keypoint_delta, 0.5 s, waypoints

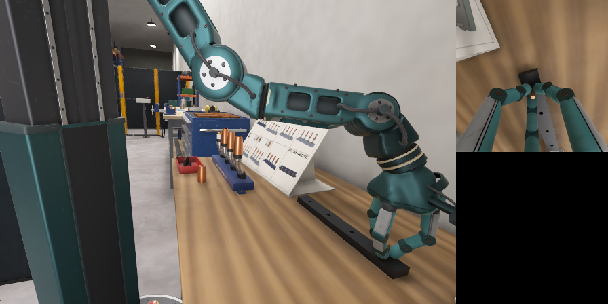R 300 250 311, 0 100 0, -87 0 50, 6, tips 0 -10 152, 11 6 153, -10 6 152. Base. Camera 283, 1 26 97, 100 -4 0

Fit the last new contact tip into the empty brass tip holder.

R485460529494499503505499497t500512494i483490489m517491489 B500500500
